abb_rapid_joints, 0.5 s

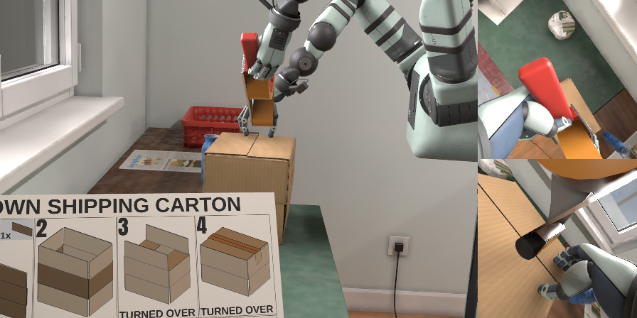R joints 138 7 55 113 51 4 8, 487 -11 966, 1 1 -100, 100 8 1, 46, tips 14 10 105, 18 69 105, 3 69 105, -10 71 102. L joints 167 35 36 107 46 -43 91, 483 181 1144, 43 -74 -52, 0 -57 82, 16, tips 13 -24 104, 18 -52 105, 4 -53 104, -10 -53 102. Torso joints 672. Base. Camera 313 1687 1274, 13 -97 -22, -99 -14 4
T_ROB_R: MoveAbsJ [137.8,7.1,54.8,113.0,51.4,3.6,8.2], vmax, fine, tool0;
T_ROB_R: g_MoveTo 46.4;
T_ROB_R: Set_thumb [13.6,10.4,104.7];
T_ROB_R: Set_index [18.1,69.4,105.1];
T_ROB_R: Set_middle [3.4,69.4,104.6];
T_ROB_R: Set_ring [-10.5,71.2,102.2];
T_ROB_L: MoveAbsJ [167.4,34.6,35.9,107.0,46.1,-43.5,91.4], vmax, fine, tool0;
T_ROB_L: g_MoveTo 15.6;
T_ROB_L: Set_thumb [12.7,-24.1,104.2];
T_ROB_L: Set_index [17.8,-52.0,104.5];
T_ROB_L: Set_middle [4.3,-52.8,104.2];
T_ROB_L: Set_ring [-9.5,-52.8,102.3];
Set_torso [672.0];
Set_base [0.0,0.0,0.0];

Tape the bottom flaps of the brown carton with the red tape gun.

T_ROB_R: MoveAbsJ [137.5,7.0,54.6,113.2,51.3,3.9,8.3], vmax, fine, tool0;
T_ROB_R: g_MoveTo 47.7;
T_ROB_R: Set_thumb [12.7,9.4,104.7];
T_ROB_R: Set_index [18.1,69.7,105.1];
T_ROB_R: Set_middle [3.4,69.9,104.9];
T_ROB_R: Set_ring [-10.5,71.4,102.2];
T_ROB_L: MoveAbsJ [163.1,17.9,46.2,101.1,63.1,-41.8,88.1], vmax, fine, tool0;
T_ROB_L: g_MoveTo 0.6;
T_ROB_L: Set_thumb [19.5,-64.4,81.1];
T_ROB_L: Set_index [16.6,-29.1,93.5];
T_ROB_L: Set_middle [3.8,-40.4,98.2];
T_ROB_L: Set_ring [-9.4,-45.6,100.1];
Set_base [-0.2,-0.1,0.0];
